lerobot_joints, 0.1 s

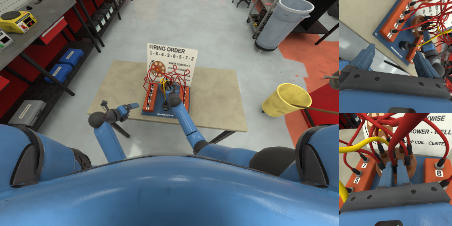R joints -24 12 83 157 35 26, 667 -4 132, 88 16 -45, 17 -98 0, 14. L joints 25 -14 137 35 -92 -163, 429 235 215, 62 -35 -70, 28 -74 61, 94. Torso joints 806. Base. Head 0 63. Camera 91 0 832, 46 0 -89, 0 -100 0
{"right_j1.pos": -24.3, "right_j2.pos": 12.0, "right_j3.pos": 82.8, "right_j4.pos": 157.5, "right_j5.pos": 34.6, "right_j6.pos": 25.5, "right_grip.pos": 14, "left_j1.pos": 24.8, "left_j2.pos": -14.0, "left_j3.pos": 137.1, "left_j4.pos": 35.3, "left_j5.pos": -92.3, "left_j6.pos": -163.1, "left_grip.pos": 100, "t1.pos": 806.2, "forward.pos": 0.0, "left.pos": 0.0, "turn_left.pos": 0.0, "pan.pos": 0.0, "tilt.pos": 63.0}

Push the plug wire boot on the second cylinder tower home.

{"right_j1.pos": -24.2, "right_j2.pos": 12.3, "right_j3.pos": 82.1, "right_j4.pos": 158.2, "right_j5.pos": 35.2, "right_j6.pos": 25.0, "right_grip.pos": 0, "left_j1.pos": 24.7, "left_j2.pos": -13.7, "left_j3.pos": 136.9, "left_j4.pos": 35.3, "left_j5.pos": -92.4, "left_j6.pos": -162.9, "left_grip.pos": 100, "t1.pos": 805.6, "forward.pos": 0.0, "left.pos": 0.1, "turn_left.pos": 0.0, "pan.pos": 0.0, "tilt.pos": 63.0}
